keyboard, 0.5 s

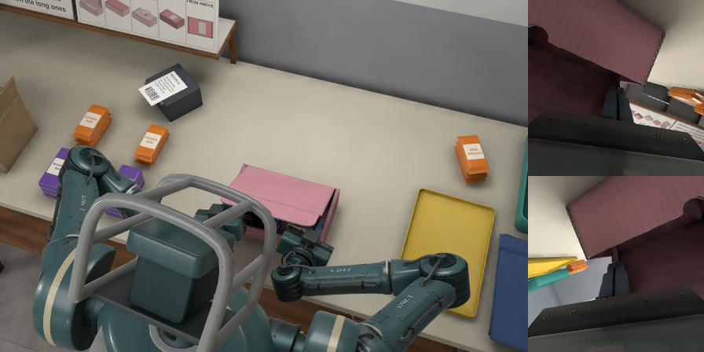R 86 1199 674, 34 39 86, -89 -18 43, 2. L -108 1202 742, 26 39 88, -96 18 21, 2. Base. Camera 1305, -2 83 56, 100 3 0

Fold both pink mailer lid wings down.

R> a2 r8 s30 k2 q3 j2 z11 L> x2
